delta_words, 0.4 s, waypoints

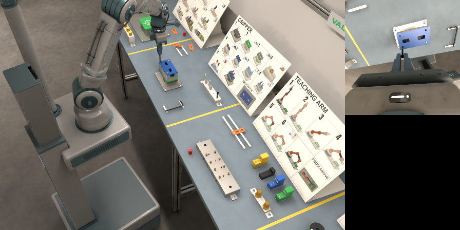R -62 996 1331, 0 100 1, 26 1 -96, 8. Base. Camera 1160, 0 74 67, 100 0 0

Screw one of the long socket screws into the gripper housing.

R right 3 down 2 away 1 tipaway 0 close 8 B500500500
